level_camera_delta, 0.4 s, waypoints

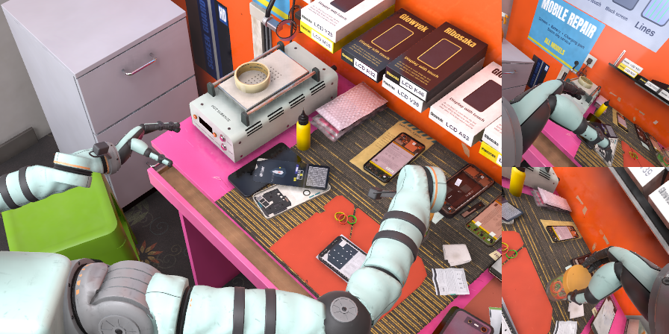R 260 1129 819, 1 100 0, 43 -1 90, 50, tips 13 7 105, 19 69 105, 2 70 106. L -221 1079 956, 97 22 -8, -7 -3 -100, 81, tips 13 10 103, 18 -89 104, 3 -90 105. Camera 1262, -4 77 64, 100 6 0

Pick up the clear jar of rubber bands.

R411482526500506500485t504541488i499473494m501484496 L530538490498499472500t500500500i500500500
